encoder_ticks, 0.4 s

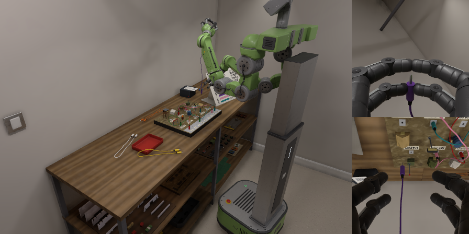R joints -27 -28 75 78 28 -111 -42, 527 -14 254, 57 12 -82, -21 98 0, 60, tips 18 -38 147, 18 38 146, -18 38 147, -18 -38 147. L joints -4 0 74 75 88 -65 37, 557 -30 702, 47 -81 35, -55 -58 -61, 0, tips 18 7 129, 18 -4 129, -18 -10 129, -18 12 130. Torso joints 823. Base. Camera -598 1426 921, 64 -61 -47, -69 -72 0
1744,1731,2902,2939,2361,788,1568,60,18,-38,147,18,38,146,-18,38,147,-18,-38,147,2004,2052,2893,2903,3051,1305,2468,0,18,7,129,18,-4,129,-18,-10,129,-18,12,130,823,0,0,2048

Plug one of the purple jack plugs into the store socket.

1771,1792,2804,2913,2283,936,1476,35,18,-25,147,18,25,146,-18,25,147,-18,-25,147,2004,2053,2893,2902,3051,1305,2467,0,18,1,125,18,6,123,-18,-1,124,-18,2,124,823,0,0,2048
